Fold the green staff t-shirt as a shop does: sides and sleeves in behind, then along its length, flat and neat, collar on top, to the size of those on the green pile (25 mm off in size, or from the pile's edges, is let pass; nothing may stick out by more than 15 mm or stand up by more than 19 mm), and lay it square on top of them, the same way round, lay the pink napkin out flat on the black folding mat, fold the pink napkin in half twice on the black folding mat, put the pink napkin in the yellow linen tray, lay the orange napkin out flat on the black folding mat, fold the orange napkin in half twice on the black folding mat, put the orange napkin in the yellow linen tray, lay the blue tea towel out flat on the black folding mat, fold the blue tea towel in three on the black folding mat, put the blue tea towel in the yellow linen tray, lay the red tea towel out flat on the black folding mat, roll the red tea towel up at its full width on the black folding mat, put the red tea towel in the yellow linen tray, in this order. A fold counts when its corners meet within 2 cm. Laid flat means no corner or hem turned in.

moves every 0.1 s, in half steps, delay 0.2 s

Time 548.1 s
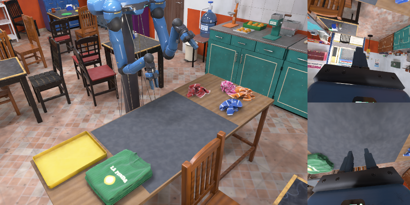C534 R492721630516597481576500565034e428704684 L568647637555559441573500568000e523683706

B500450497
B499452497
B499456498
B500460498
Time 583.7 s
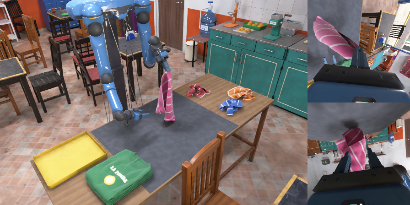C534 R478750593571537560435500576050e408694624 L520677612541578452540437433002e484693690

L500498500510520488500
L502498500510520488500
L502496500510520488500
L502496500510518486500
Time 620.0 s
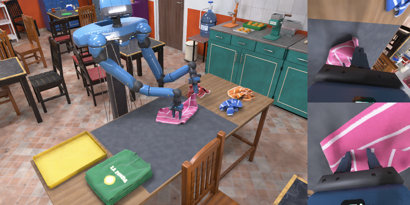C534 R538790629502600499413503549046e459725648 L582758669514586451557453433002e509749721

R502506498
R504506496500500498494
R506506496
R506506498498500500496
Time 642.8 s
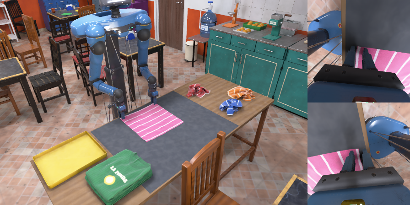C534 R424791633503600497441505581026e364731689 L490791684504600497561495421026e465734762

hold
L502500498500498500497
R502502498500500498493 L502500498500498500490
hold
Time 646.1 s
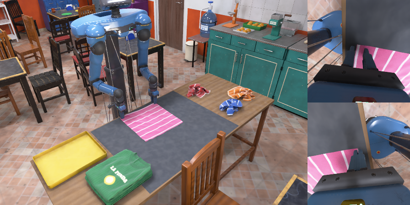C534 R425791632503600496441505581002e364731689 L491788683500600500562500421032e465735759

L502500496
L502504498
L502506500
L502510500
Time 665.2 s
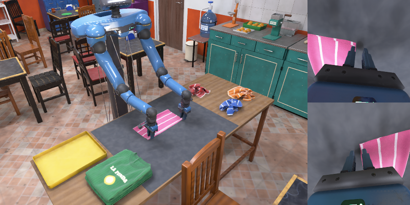C534 R485783566493599508437490577024e434715619 L549783619493599508564511424024e509713680

R500472502 L498474502
L500496500
hold
L500500500
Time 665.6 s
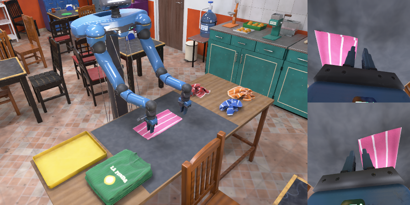C534 R485771566494599508437490577024e434716619 L549771619494599508564510424024e508714681

R498500500500496500500 L496498500498498500500
R496498500498490498500 L488498498496492500500
R492496500498486496504 L478496494494486500504
R486496500498486496500 L466496491494486498500
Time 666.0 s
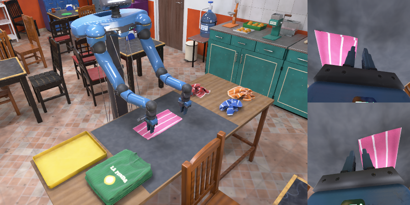C534 R485771566493599508436490576024e434716619 L549771619493599508565510424024e508714681

R480496500498486496500 L452494489494486498500
R476494500498486496500 L440492487494486500500
R470494500498486496507 L430492485494486500503
R468494497498486496500 L420492485494486500500
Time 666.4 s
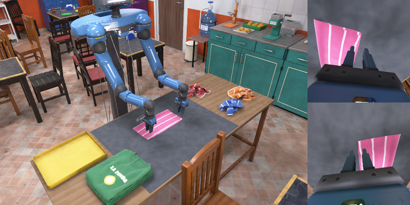C534 R482770566496600506428493569024e431719621 L542771617494600503572506431028e504718684

R464494497498486496500 L414490485494486500500
R460492497498486498500 L410490483494486500500
R460490497498486498504 L404492482494486500503
R458492497498486496500 L400492482494486500500
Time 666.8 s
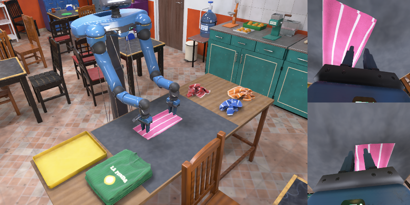C534 R475769566498600504421496561031e425723624 L525769614494600497579503439031e495724687

R458492497498486496500 L398490480494488500500
R458490497498486496500 L396490476494488500500
R460490499498486498503 L396492474494486502504
R460490499498486498500 L398492476494486502500
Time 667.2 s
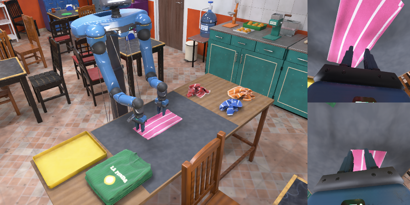C534 R466767565501600502415500552035e419726626 L503767610496600492585499448034e485727690

R460490499498486496500 L400490476494486500500
R460490499498486496500 L404490478494486500500
R462492499498486498503 L406492480494486500503
R464494497498486498500 L412492481494486500500
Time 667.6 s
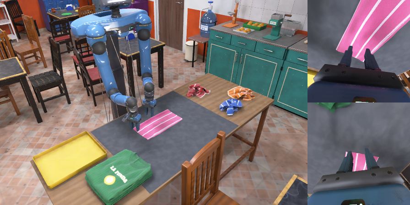C534 R457765565504600500409503542038e414729629 L480765605497599487591497458038e476728689

R468494499498486496500 L420490483494488500500
R472494500498486496500 L428490485494488500500
R476494500498486496505 L440490487492486500505
R480496498498486496500 L452492489492486500500
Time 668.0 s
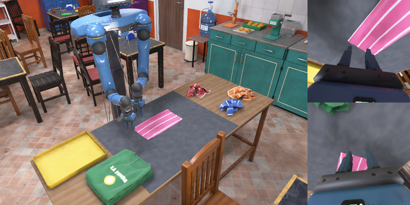C534 R449763565506600499406506532041e409731631 L460763601499598483594495468041e469727688

R486496498498486498500 L466496491494486500500
R490498500498486498500 L478496494494486500500
R494498500498490498500 L488496496496490502500
hold
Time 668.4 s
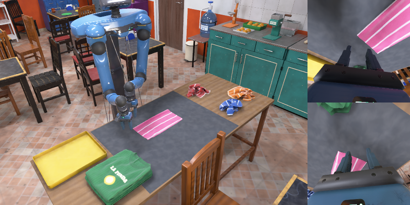C534 R445762564509600499403509522046e407732632 L449761598502597478597493478046e464726687

L500500500
hold
hold
hold
hold
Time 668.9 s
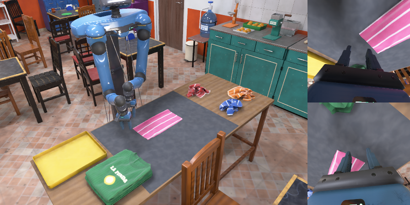C534 R444762564510599498402510517046e406733633 L448761598502597476598494483046e463726687

hold
L500500502
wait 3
B500499502
B498496506
B496491512
B494485518
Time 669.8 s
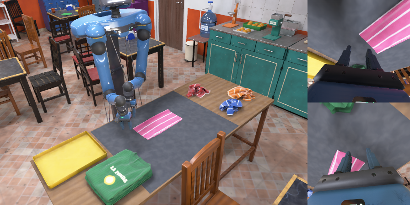C534 R444762564510599498402510517046e406733632 L448761598502597476598494483046e463726687

B493480525
L496498498500500498500 B491476531
B489472536
B488469541
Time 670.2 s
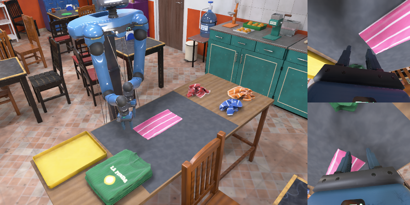C534 R447762564510599499401510510046e404733630 L448761598504597476599493490046e458726688

B487465546
B486462550
B486459553
B485456556
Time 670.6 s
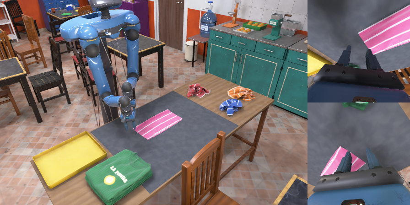C534 R452762563510599500401510497046e401733623 L449761597507597477600493503046e448726687

B484454558
B484454560
B484454561
B484454560
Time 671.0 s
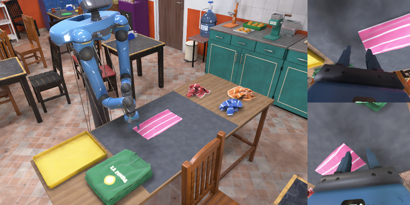C534 R458762562510599502403510480046e398733614 L450761595511597479598493520046e433726684

B484453560
B484455558
B484457556
B485459554
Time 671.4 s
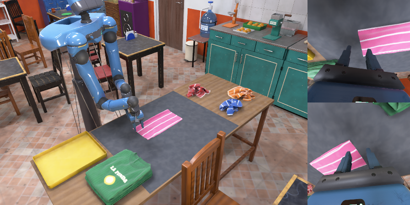C534 R466762564509599504408510462046e397732603 L451761595515597481592493538046e418726679

L500500502 B486461550
B487464546
B488468542
B490472537
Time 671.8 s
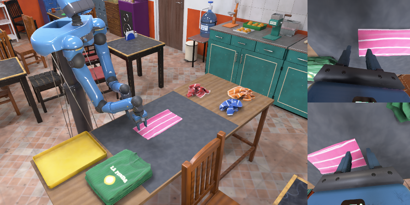C534 R472762566509599505415510448046e398732593 L452761594518597484585493552046e406726672

B491476531
B492481525
B494485520
B496490513
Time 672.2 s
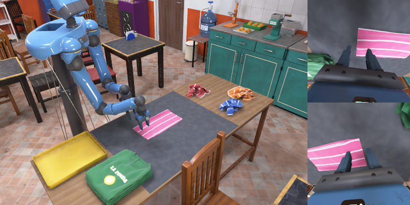C534 R476762567508599506421510439046e399732586 L453761593520597486579493561046e398726665

B498495507
hold
hold
hold
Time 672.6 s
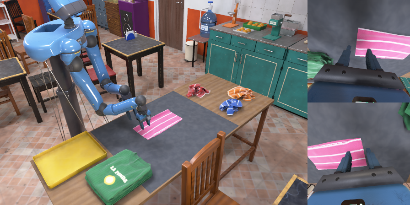C534 R477762568508599507424510436046e400733584 L453761593520597487577493564046e395726663

hold
hold
hold
R500510500e500510500 L500510500e500510500
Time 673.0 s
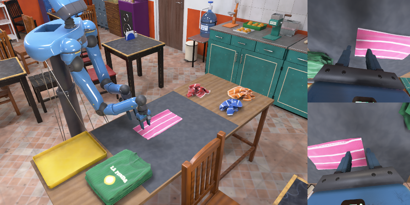C534 R477762569508599506424510436046e400733584 L453761594520597486577493564046e395726663

R500526502e500528500 L500526502e500528500
R500542502e500540500 L500542502e500540500
R500550500e498542500 L500550500e498542502
R500548498e496540500 L500550498e498540502
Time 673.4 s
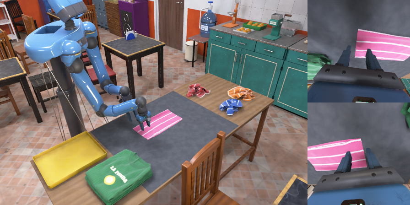C534 R477766569508599506424510436046e400735584 L453765594520597487577493564046e395729663

R500542498e498540500 L500542500e500540500
R500536500e500540500 L500536500e500540500
R500534502e502540500 L500534500e500540500
R500526502e504538500 L498526500e502538498
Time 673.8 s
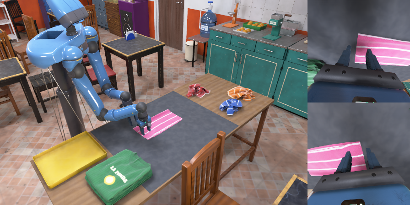C534 R477777568508599506424510436046e400744584 L453776593520597487577493564046e395738663

R500512500e504524498 L498512500e502524498
L500502500
hold
hold
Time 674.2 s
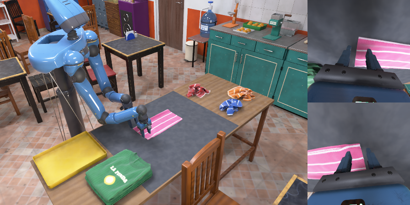C534 R477781569508599506424510436046e400752584 L453780593520597486577493564046e395746663

hold
R500522498496498504497 L504522504496498502496
R502540496494498508507 L506542506494498504500
R502536498494498506500 L504538506496498504500
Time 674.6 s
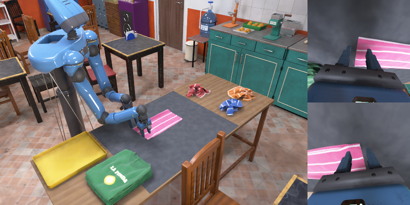C534 R477782568508600506424510436046e400752584 L453781593520597486577493564046e395745663

R502522500 L502522502
R500514500 L500514500
R498512500 L498512500
R498510500 L500510500
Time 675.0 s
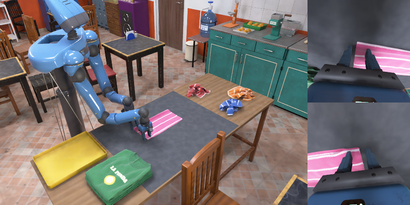C534 R477789568504600503424505435043e400752585 L454788594518597484576497565042e395747665

R500508500 L500508500
R502506500 L500506500
hold
hold
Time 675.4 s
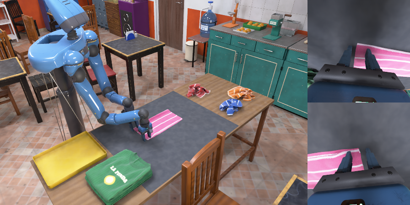C534 R477791568504600503424505435043e400752585 L454790594518597484576497565042e395747666

R500504500502500500495 L500504500500500500496
hold
R500504500500500500500
R500504500500500500505 L500504500500500500506
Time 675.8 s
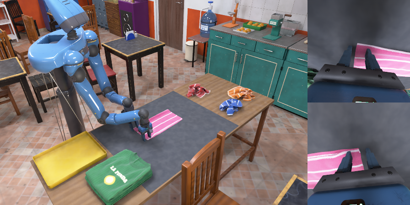C534 R477791568504600503424505435043e400752585 L454790594519597484576496565042e395747666

R502504500500500500506 L500504500500500500490
R504502502502500498500 L502504502502500500496
R504502504502500498505 L502504504502500500492
R504504504502500498500 L504504506
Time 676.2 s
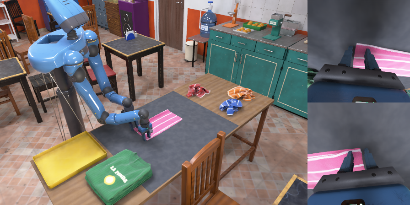C534 R477791568504600503424505435034e400752585 L454790594519597484576496565038e395747666

R506504504502500498506 L504504504502500498494
R506504504502500496500 L506504504
R506504504504500496504 L506504504502500498494
R506504504 L506504506
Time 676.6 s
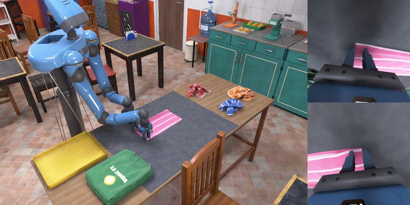C534 R478791568505600504424506435027e400752585 L455790595520597485576495565027e395747666

R508504506502500496505 L506504506502500498495
R508504506502500496500 L506504506
R506504506504500496505 L506504504502500498495
R508504506 L508504506
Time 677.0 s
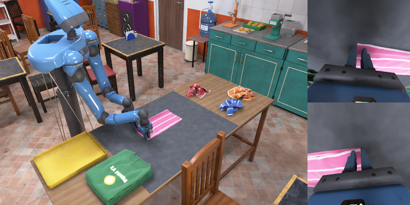C534 R478791569507600505424509435017e399752585 L455790595521597486576493565018e395747666

R508504506502500498505 L506504506502500498495
R508504506502500496500 L506504504
R504502504502500498490 L504506504502500498495
R504504504502500498500 L504506504502500498495
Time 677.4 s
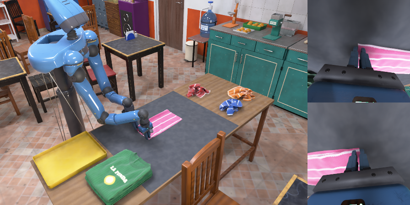C534 R479791570509599507425511435011e399752585 L457790596522597487576491565011e395747666

R504508504 L504506504
R504510502502500500500 L504506504502500500500
hold
L502506500
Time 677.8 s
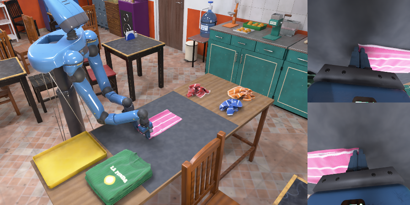C534 R480790570511599508425514436005e399752585 L457790597524596488575490565006e395747666

hold
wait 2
R502504502 L500500500
R500498500500500500500 L500494500
R500492500500500498500 L500486498
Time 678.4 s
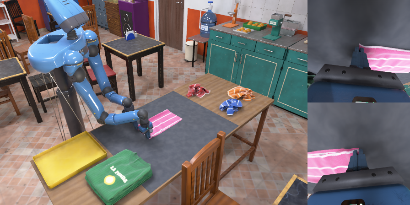C534 R480790571511599509425514436005e399752585 L457790597524596488575489565002e395747666

R498486498500500498500 L500478496
R496480498498502498500 L498476496500500500495
R496478498498502498500 L498476498
R500480498500500496500 L500480498
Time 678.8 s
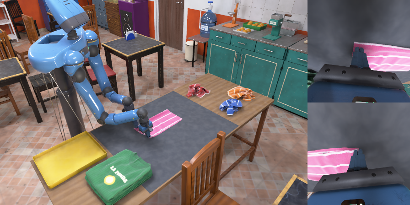C534 R480787570513599509425516436002e399753585 L457787597524596488575489565002e395747665

R500486498 L500488500
R500494500 L498494500
hold
L500500500
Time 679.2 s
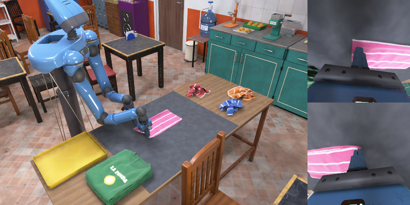C534 R480784570515598509425517436002e398753585 L457783597524597489575489565000e395746664

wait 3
R498506500498500502500
R496514498496500506500
R496520498496500510500
R496524498496500510500
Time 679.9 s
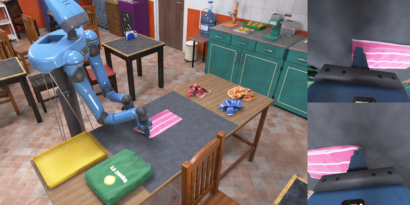C534 R480784570514599508425516436002e398753585 L457783597524597489575489565000e395746664

R496520498496500508500
R496516496498500508514
R494514498498500506507
R496512498500500504514
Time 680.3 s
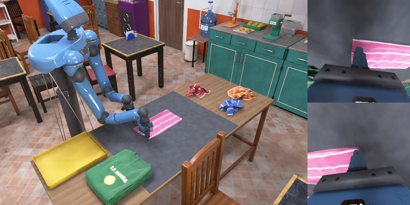C534 R479788569508600505424509435002e400752585 L457783597524596488575489565000e395746664

R496506498
R496498496500500500506
R492498496
R492500494
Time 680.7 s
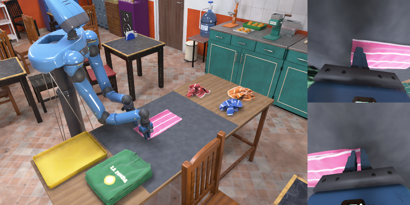C534 R478790569505600505424507435015e400752585 L457783597523597489575489565000e395746664

R494500494
R496498494
R494498496
R492500496
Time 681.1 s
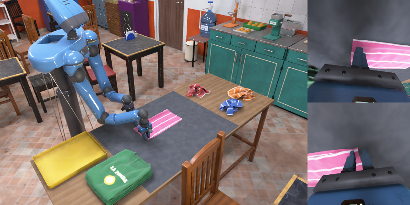C534 R477790567505600504424507435022e399752584 L457783597524597489575489565000e395746664

R492498494
R492496492
R492496492
R494496494
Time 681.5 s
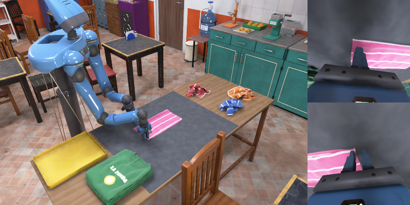C534 R475790566505600505424507435022e398753584 L457783597524597489575489565000e395746664

R496492498
R496488498
R498484498
R500484500500500500511 L500500500500500502522
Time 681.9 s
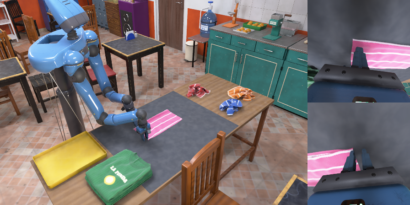C534 R474788565505600505424507435022e398753584 L457783597523597489575489565000e395746664

R506488504498500502500 L498500496498500506500
R512492510496500504522 L494500490498500510540
R514494512496500504500 L492502488498500514540
R512496512496500504500 L494502490498500514540
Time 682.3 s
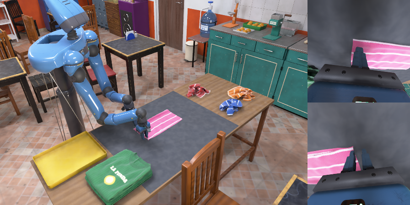C534 R474785565504600504424506435022e399752584 L457783596522597488576491565000e396746664

R508498508496500504500 L496500494498500508534
R502498502
hold
hold
